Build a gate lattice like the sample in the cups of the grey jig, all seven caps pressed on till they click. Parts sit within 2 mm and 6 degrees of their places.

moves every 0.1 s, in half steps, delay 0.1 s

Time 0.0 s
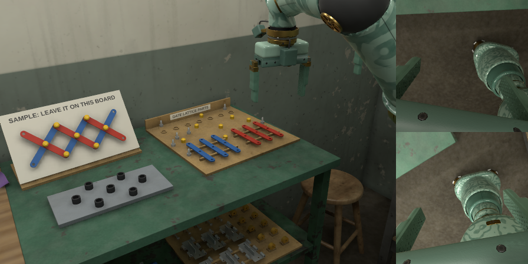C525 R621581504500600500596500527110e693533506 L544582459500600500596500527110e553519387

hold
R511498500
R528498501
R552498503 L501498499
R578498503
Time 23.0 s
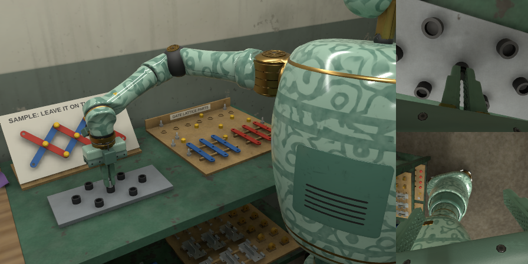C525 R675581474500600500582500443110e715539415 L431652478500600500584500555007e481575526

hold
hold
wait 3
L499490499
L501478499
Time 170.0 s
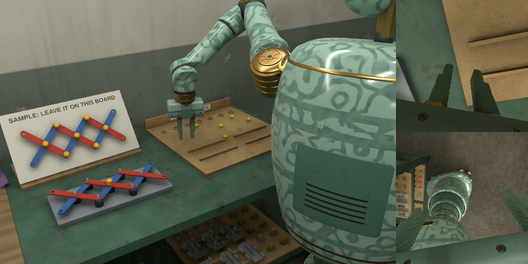C525 R675581474500600500582500443110e715539415 L488641530500600500599500514026e542543553

L575498572501520499500
L576498574500516497500
L576500571500512497500
L575502570501510499500
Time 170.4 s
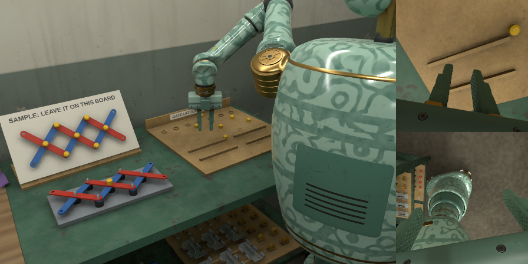C525 R675581474500600500582500443110e715539415 L504641545500600500600500500026e561541550

L569514564
L558530555
L536550535501502499500
L514560512
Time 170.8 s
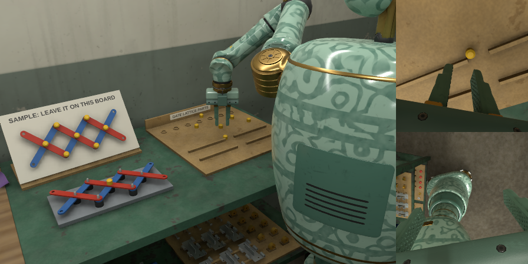C525 R675581474500600500582500443110e715539415 L518644559500600500600500496026e573543547

L500552500
L499538499
L500526500500500500500
L501520499
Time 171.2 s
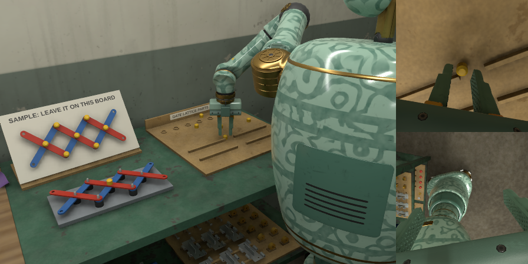C525 R675581474500600500582500443110e715539415 L520655560501600500600499495026e573551550

L500510497
hold
hold
hold
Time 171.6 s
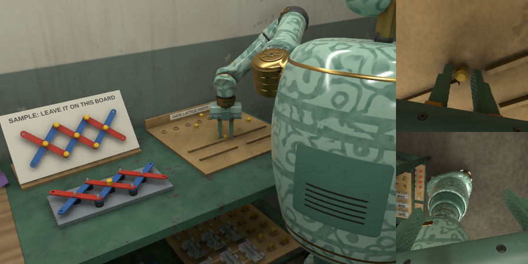C525 R675581474500600500582500443110e715539415 L520657560501600500600499495026e572553551

L500500500500500500473
hold
hold
hold
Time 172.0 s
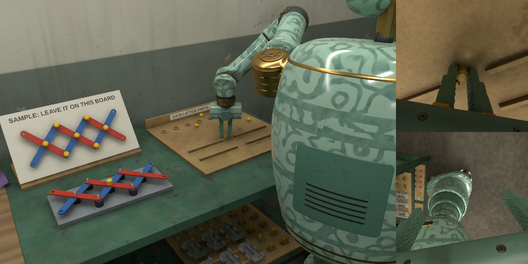C525 R675581474500600500582500443110e715539415 L520657560501600500600499495015e572553551

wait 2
L499490499e496488498
L499478499
L499460499
L496446496
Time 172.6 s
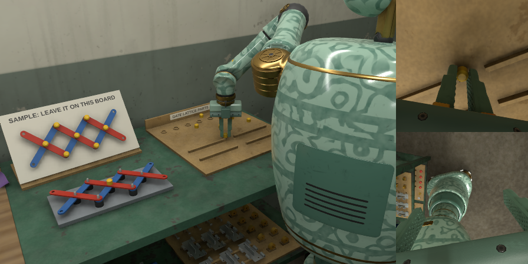C525 R675581474500600500582500443110e715538415 L520654560501600500600499495015e572551551

L482440481
L464444462
L446462444
L434480433
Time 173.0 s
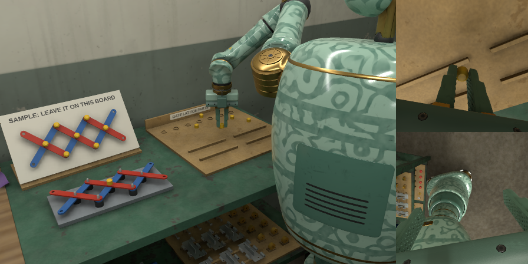C525 R675581474500600500582500443110e715539415 L514642553501600500600499495015e570542548

L429494429
L430500426e427504520
L430502426
L430500426
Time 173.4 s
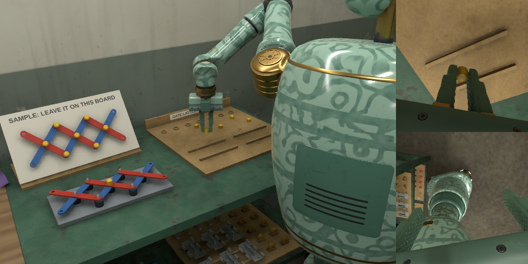C525 R675581474500600500582500443110e715539415 L501642540501600500600499495015e559542551

L430498426
L430498426
L428498428
L428498428
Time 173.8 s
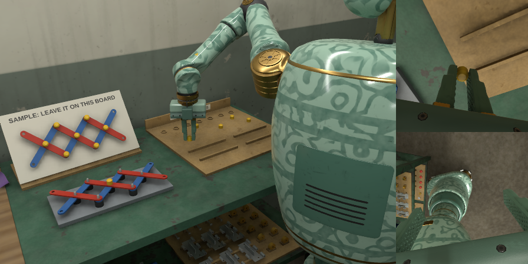C525 R675581474500600500582500443110e715539415 L486641525501600500600499495015e541545554

L428498428
L430500426
L430500426
L430500426
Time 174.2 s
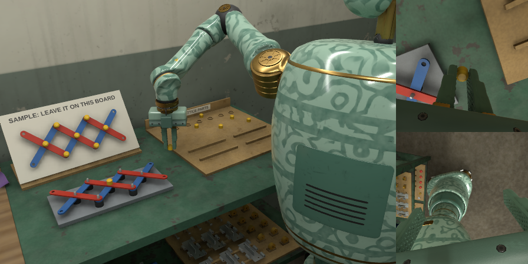C525 R675581474500600500582500443110e715539415 L472641509501600500600499495015e522550552

L430500426
L432502429
L442508439
L456514454
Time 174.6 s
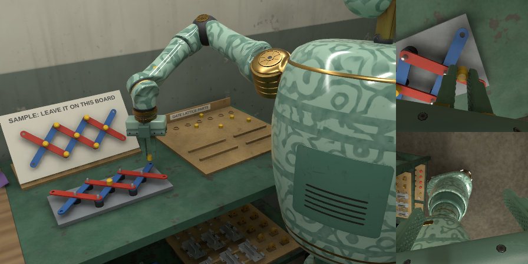C525 R675581474500600500582500443110e715539415 L458642495501600500600499495015e503557545

L475520474
L492524491
L500520500
L500512500
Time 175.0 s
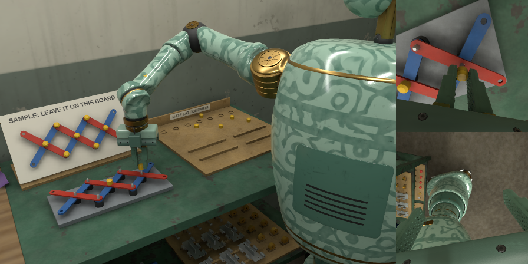C525 R675581474500600500582500443110e715539415 L453646490501600500600499495015e496561540

L500506500
hold
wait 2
L500500500
L500502500
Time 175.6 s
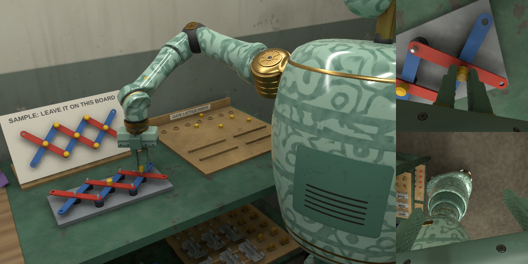C525 R675581474500600500582500443110e715539415 L453647490501600500600499495015e495561540

L500504500
L500506500
L500506500
L500508497
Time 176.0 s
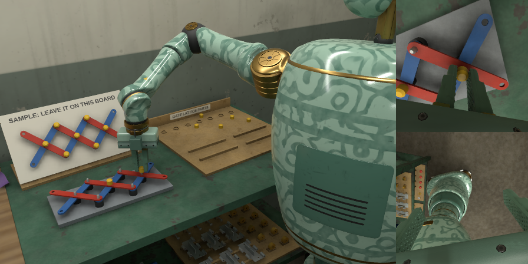C525 R675581474500600500582500443110e715539415 L453648490501600500600499495015e495561540

L501508499
L500508500
L500508500
L499508499
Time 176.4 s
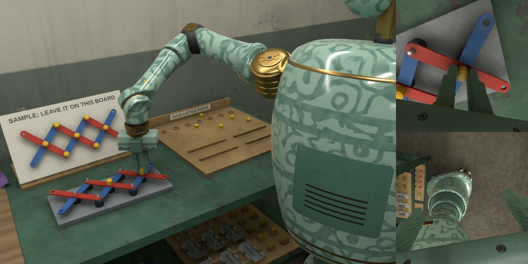C525 R675581474500600500582500443110e715539415 L453650490500600500600500495015e495562540

L500510500
L500512500
L500514500
hold
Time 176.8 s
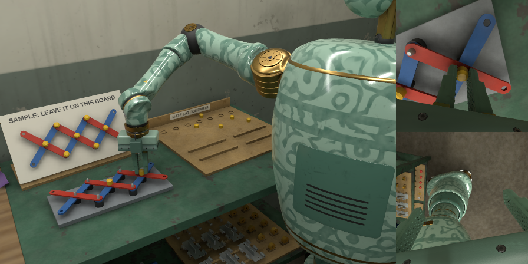C525 R676581474500600500582500443110e715539415 L453650490500600500600500495015e494562540

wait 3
L500510500
L500506500
L500504500
L500500500
L500498500
L500496500
hold
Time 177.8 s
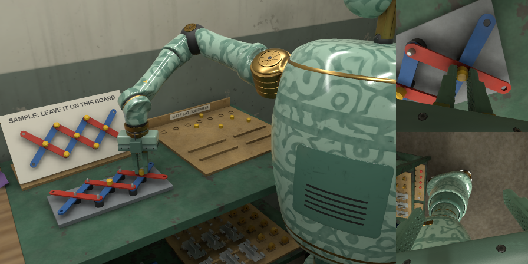C525 R675581474500600500582500443110e715539415 L453650490501600500600499495015e495562540

hold
hold
hold
L500500500
hold
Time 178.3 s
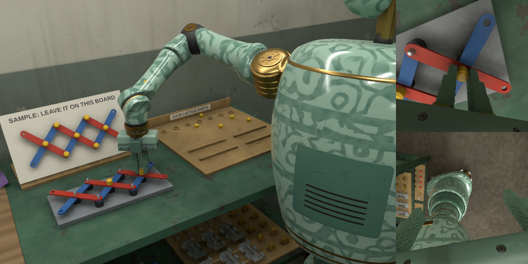C525 R675581474500600500582500443110e715539415 L453650490501600500600499495015e495562540

hold
hold
L500498500500500500515
L500498500500500500512
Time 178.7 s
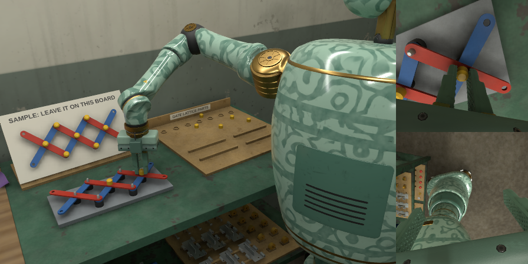C525 R675581474500600500582500443110e715539415 L453650490501600500600499495015e495562540

hold
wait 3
L501490499
L503478500
L508462512
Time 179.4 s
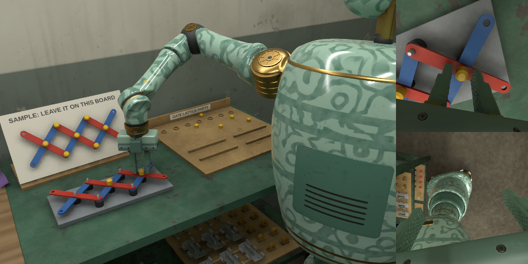C525 R675581474500600500582500443110e715539415 L453649490501600500600499495027e495562540

L519456526
L536466552500498500500
L551482573500496500500
L559492585501492499500
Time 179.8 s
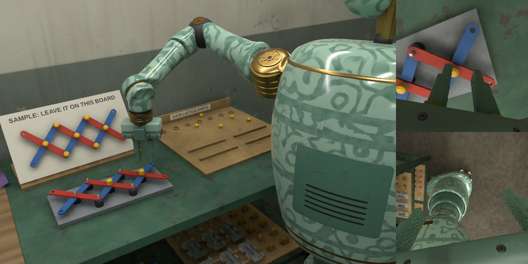C525 R675581474500600500582500443110e715539415 L457642496500600500600500495027e502557544

L562496588501488499500
L562498588501484499500
L562500588500482500500
L562500588499478499500e586468512
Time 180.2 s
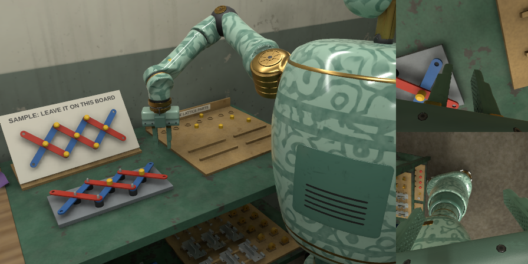C525 R675581474500600500582500443110e715539415 L469641514500600500600500504027e521551552

L564500588500476497500
L562498588501476499500
L562498588501474499500
L562500591500474500500
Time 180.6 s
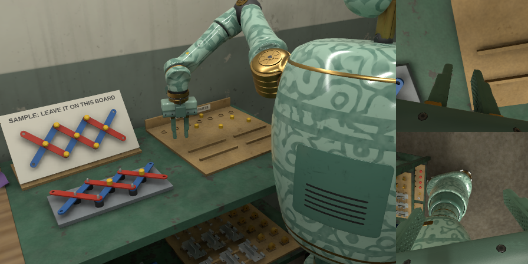C525 R675581474500600500582500443110e715539415 L482641532500600500598500520027e539545553

L560500589500474500500
L559498588501474499500
L560498589501476499500
L562498588501478499500
